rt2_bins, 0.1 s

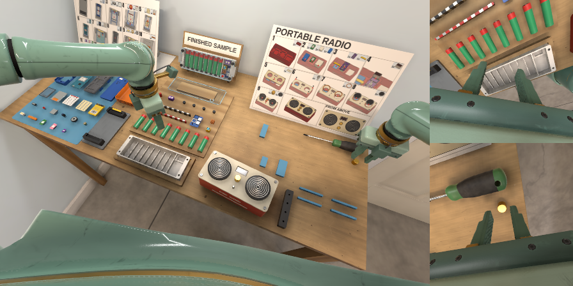R 500 -407 44, 1 -1 -100, -25 -97 0, 31. L 468 256 140, 1 0 -100, -79 -62 -1, 50. Base. Camera 109 12 638, 52 9 -85, 17 -99 0

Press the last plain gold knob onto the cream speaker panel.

0 128 128 125 129 129 128 184 128 128 128 128 128 128 138 128 128 128
